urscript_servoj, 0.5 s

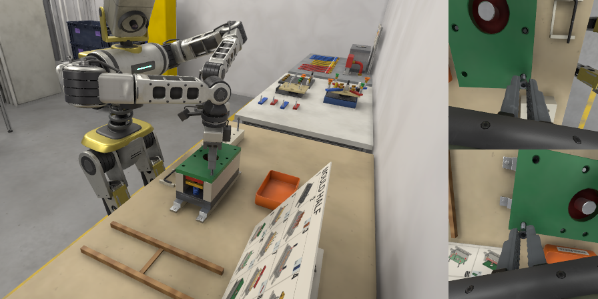R joints 103 35 -103 87 -79 86 -157, 499 -171 1018, 0 0 -100, -45 89 0, 11. L joints 114 12 -111 100 -69 72 162, 393 -1 1013, 0 -1 -100, -99 12 -1, 12. Torso joints 439. Base. Camera 832 -778 1436, -39 79 -47, 88 47 6
servoj([1.7967, 0.6156, -1.7913, 1.5140, -1.3834, 1.4940, -2.7354]) # right
rq_move(229) # right
servoj([1.9845, 0.2177, -1.9396, 1.7372, -1.2025, 1.2488, 2.8309]) # left
rq_move(228) # left
set_torso([0.439])
set_base([0.000, 0.000, 0.0000])

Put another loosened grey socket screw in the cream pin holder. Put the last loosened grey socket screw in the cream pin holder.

servoj([1.9478, 0.5802, -1.7514, 1.4423, -1.2680, 1.6461, -1.9922]) # right
rq_move(255) # right
servoj([2.0885, 0.2384, -1.8468, 1.6874, -1.0856, 1.3822, 2.7993]) # left
rq_move(255) # left
set_base([0.000, 0.000, 0.0001])
